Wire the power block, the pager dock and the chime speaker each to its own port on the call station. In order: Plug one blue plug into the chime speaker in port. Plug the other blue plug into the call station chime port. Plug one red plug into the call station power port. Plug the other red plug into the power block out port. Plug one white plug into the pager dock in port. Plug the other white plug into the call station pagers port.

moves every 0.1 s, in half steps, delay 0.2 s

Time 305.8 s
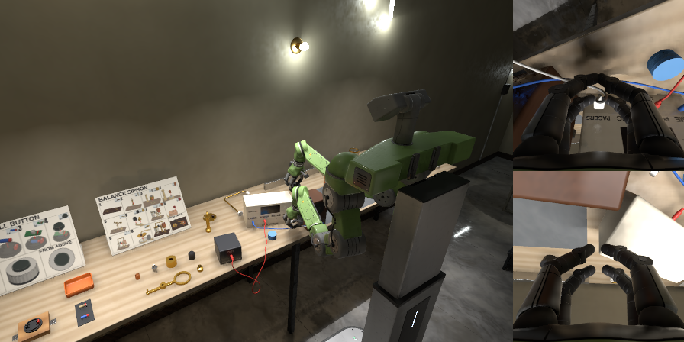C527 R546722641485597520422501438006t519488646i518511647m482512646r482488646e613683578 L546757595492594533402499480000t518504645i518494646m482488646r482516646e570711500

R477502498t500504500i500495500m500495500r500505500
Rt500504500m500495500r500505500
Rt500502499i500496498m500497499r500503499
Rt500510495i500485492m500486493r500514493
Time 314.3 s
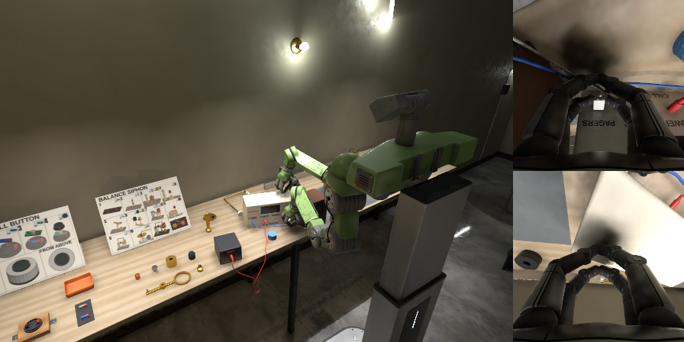C527 R535730641482596521424500435000t518495645i518504645m482505646r482495646e604680580 L544763608489593534403498476000t518504645i518494646m482488645r482515646e568711513

L498496513
L496500515
hold
hold
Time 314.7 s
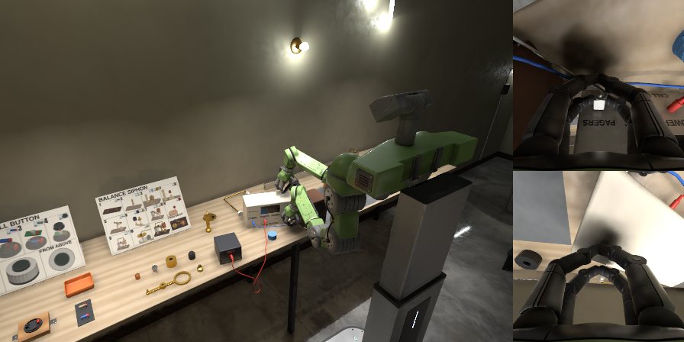C527 R535730641483596521424500435000t518495645i518504645m482505646r482495646e604680580 L544763608489594534403498476000t518504645i518494646m482488645r482515646e568711513

L500496510497500500500
L501494506493500500500
L501494506491500498500
L500494507490500497500
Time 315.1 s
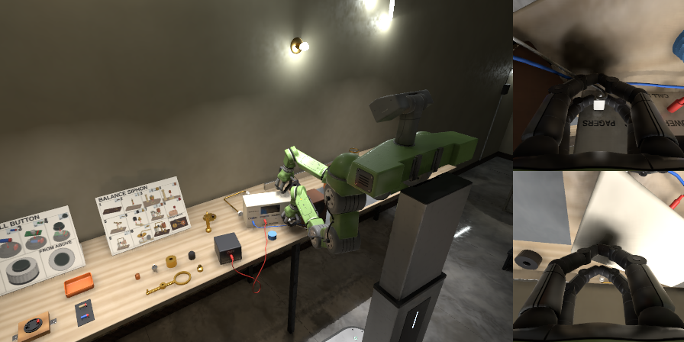C527 R535730641482596521424500435000t518495645i518504645m482505646r482495646e604680580 L545763608489594533403497476000t518504645i518494646m482488645r482516646e568710513

L500494507492500497500
hold
L500498507498500499500
L499498512
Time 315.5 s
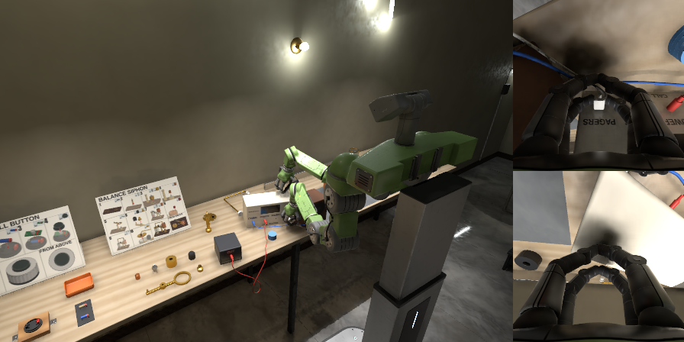C527 R535730641483596520424500435000t518495645i518504645m482505646r482495646e604680580 L545762607491596527403497476000t518504645i518494646m482488645r482515646e567708516

hold
L498498513500500500500
L498498513
L499496512
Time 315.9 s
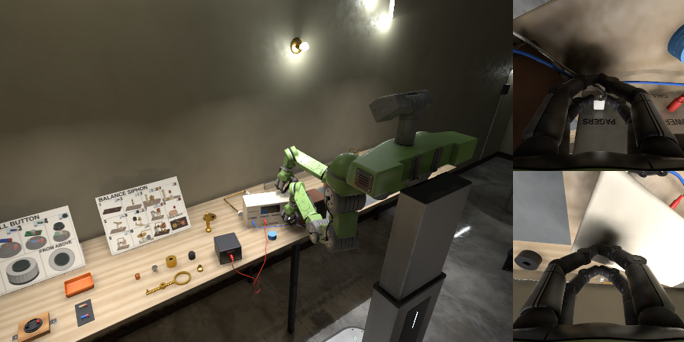C527 R535730641483596520424500435000t518495645i518504645m482505646r482495646e604679580 L545762608491596526403497476000t518504645i518494646m482488645r482515646e567708518

L499498512
hold
hold
hold
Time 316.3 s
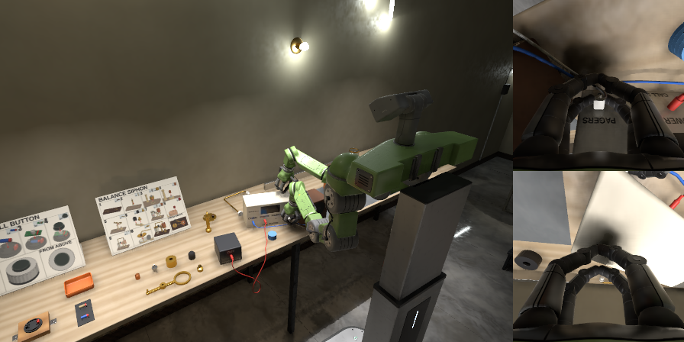C527 R535730641483596520424500435000t518495645i518504645m482505646r482495646e604679580 L544762608491596526403497476000t518504645i518494646m482488645r482515646e567708518

hold
L499498512
L498500513
L498498513
L498498513
L498500513
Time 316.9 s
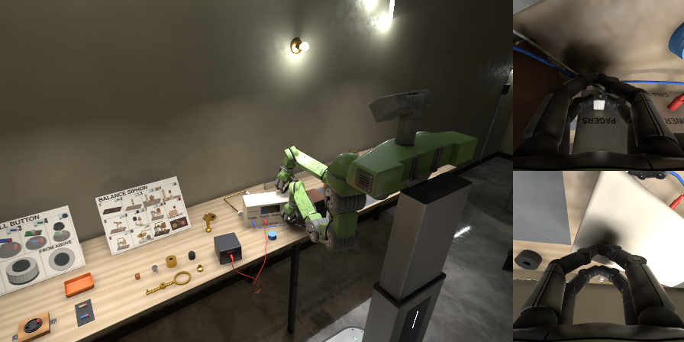C527 R535730641483596521424500435000t518495645i518504645m482505646r482495646e604680580 L544762608491596526403497476000t518504645i518494646m482488645r482515646e567708519

L498502513
L500502510
L501502506
L500502503
L500502500
L500502500
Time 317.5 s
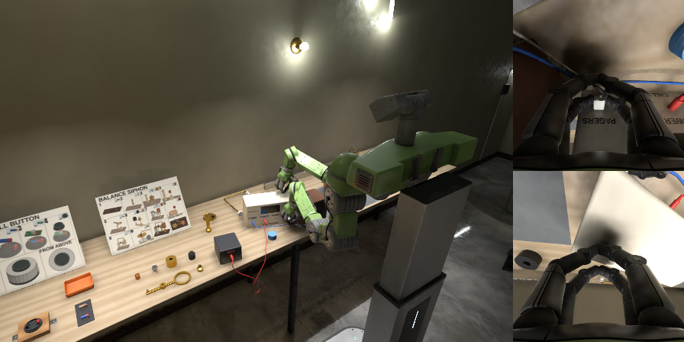C527 R535730641483596520424500435000t518495645i518504645m482505646r482495646e604680580 L544762608491596526403497476000t518504645i518494646m482488645r482515646e567708518

hold
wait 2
L502504501
hold
L503504500
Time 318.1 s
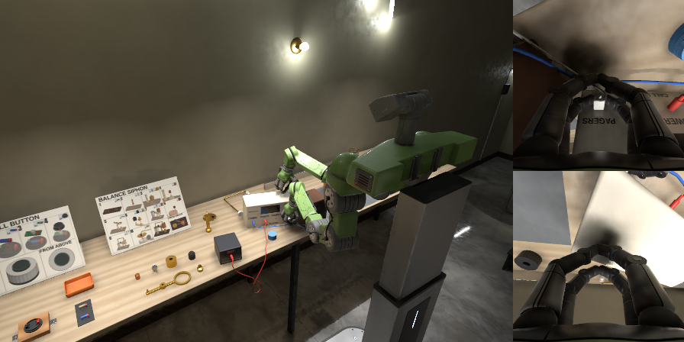C527 R535730641483596520424500435000t518495645i518504645m482505646r482495646e604679580 L544762608491596526403497476000t518504645i518494646m482488645r482515646e567708517

hold
hold
L503504500
L502504497
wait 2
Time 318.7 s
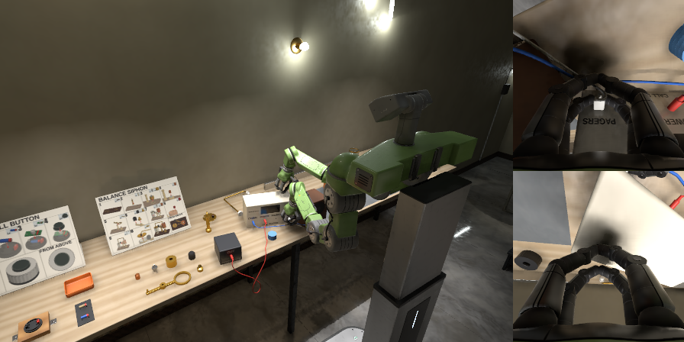C527 R535730641483596520424500435000t518495645i518504645m482505646r482495646e604679580 L544762608491596526403497476000t518504645i518494646m482488645r482516646e567708517

Ri500468480m500470480r500530480 Li500529481m500530483r500469483
Rt500513493i500479488m500480488r500520488 Lt500489493i500520488m500522489r500477489
Rt500496499i500501498m500501497r500499497 Lt500505499i500500497m500504497r500493497
Rt500484501i500517501m500516501r500484501 Lt500516502i500486501m500492501r500505501
R506538495t501482503i500518503m500517502r500482502 Lt500516502i500484502m500490501r500506501
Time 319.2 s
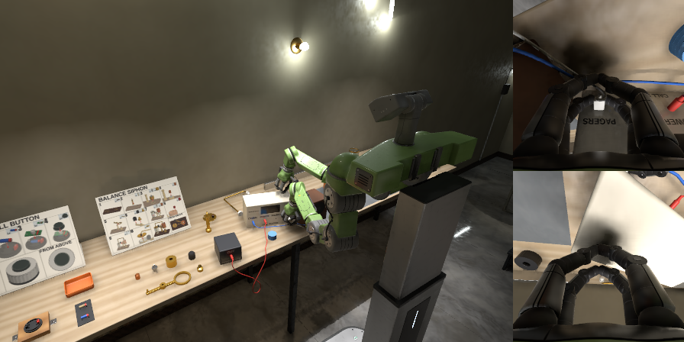C527 R535730641483596520424500435000t518495645i518504645m482505646r482495646e604679580 L545762608491596527403498476000t518505645i518494645m482488645r482516646e567708517

Rt501479505i500520505m500514502 Lm500490502r500506501
Rt501477507i500522506 Li500491501m500495501
Rt501476507i500524506r500498500 Li500493501r500501500
Rt501477507i500524506 Li500494501
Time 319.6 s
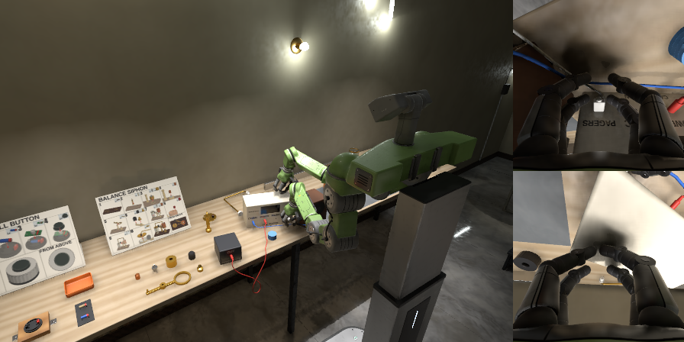C527 R535730641483596520424500435008t518487642i518512642m482522647r482478647e604680580 L545762607491596526403498476025t518522647i518480646m482478647r482522647e567708517

Rt501477506i500524506 Lm500501500
R507534498t501476506i500525506
R507528498t501477506i500523505 L501496498
R508518496t500486504i500514504m500499500r500501500 L505486494
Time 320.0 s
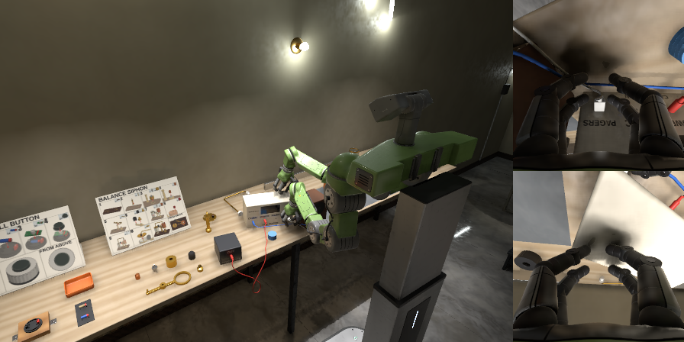C527 R535730641483596520424500435026t519478644i518521644m482523647r482477647e604679580 L545762607491596526403497476029t518522647i518477647m482478647r482522647e567708517

R516496495500502500500t500502500i500496500m500493498r500507498 L507470488
R528470493500504500500t500513497i500482496m500485495r500514495 L507456478500498500500i500499500
R550438490502510501500t500521494i500473491m500479492r500521492e530502487 L503442460502494501500i500501500e502496487
R572420484502516501500t500501501i500501501m500507502r500493502 L499432439506490502500i500503500
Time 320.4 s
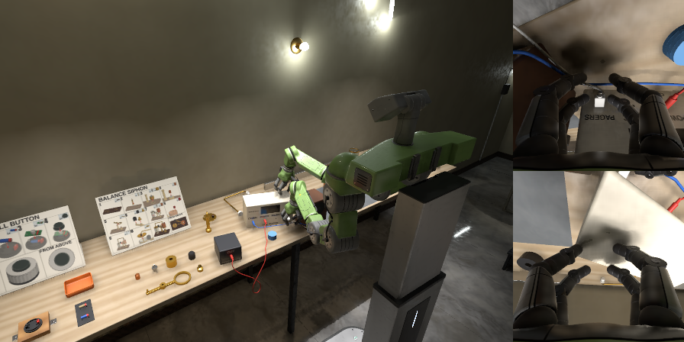C527 R537729641484597519423500436037t519473647i518526647m482519645r482481646e605680580 L545758606491596526403498476031t518522647i518475647m482478647r482522647e568708515

R587422478500520500500 L486428416510482503500
R584432478500520500500 L472432404513476502500
R561452486498514499500t500497500 L467434405513474502500
R536474492498508499500 L466442412512474504500
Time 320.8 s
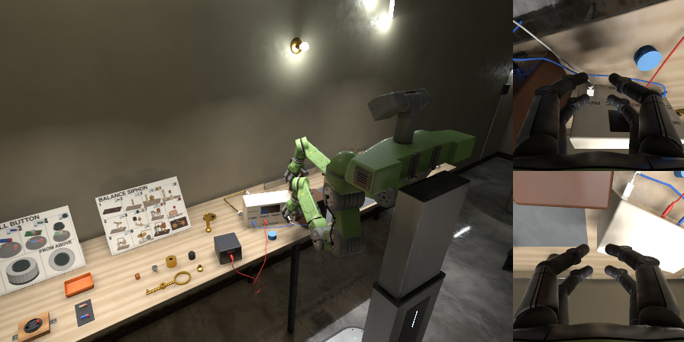C527 R553712637485596523415500447027t519478647i518521646m482521646r482479646e615682575 L542742589486594532407498464028t518522647i518478647m482478647r482522647e570708499

R517490498i500501500 L472456434509478504500
L481472458506484502500
L491486478
hold
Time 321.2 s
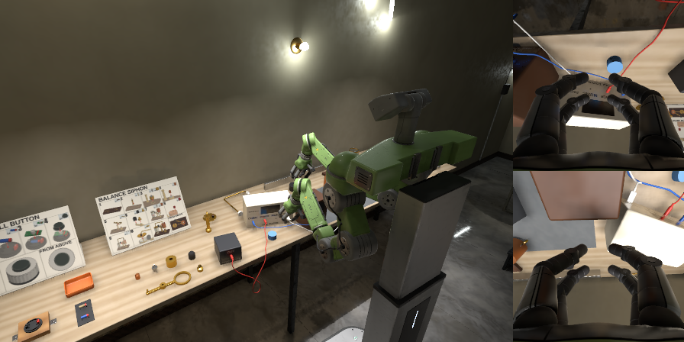C527 R558708636486596523414500450029t519477646i518522647m482523646r482477647e617681574 L537732576480591537413500451028t518522647i518478647m482478647r482522647e573707488

hold
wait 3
L502498497
L501496496
hold
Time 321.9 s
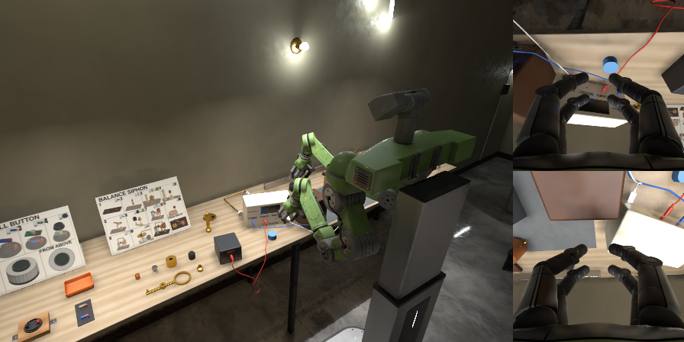C527 R558708636487597522414500450030t519477646i518523647m482523646r482477647e617681574 L536731574479591536414500450028t518522647i518478647m482478647r482522647e574707486

hold
hold
hold
hold
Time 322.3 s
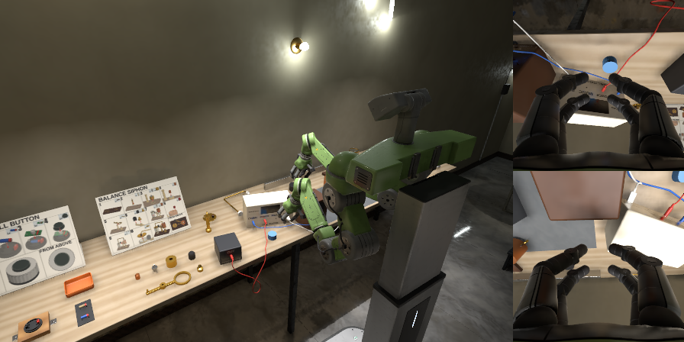C527 R558708636487597522414500450030t519477646i518523647m482523646r482477647e617681574 L536731574479591536414500450028t518522647i518478647m482478647r482522647e574707486

hold
hold
hold
hold
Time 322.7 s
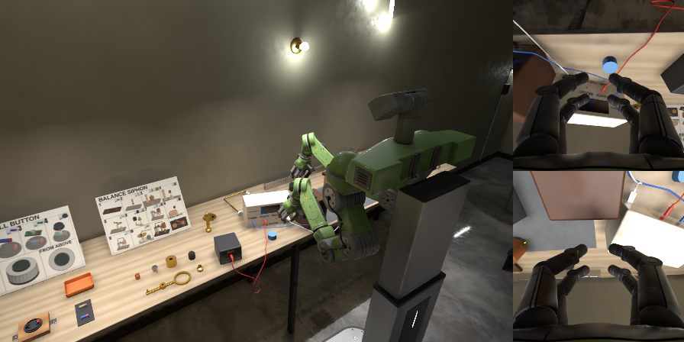C527 R558708636487597522414500450030t519477646i518523647m482523646r482477647e617681574 L536731574479591536414500450028t518522647i518478647m482478647r482522647e574707486

hold
hold
hold
hold
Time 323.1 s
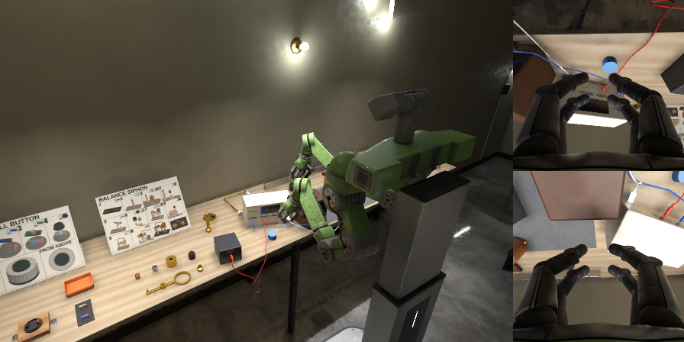C527 R558708636487597522414500450030t519477646i518523647m482523646r482477647e617681574 L536731574479591536414500450028t518522647i518478647m482478647r482522647e574707486

done
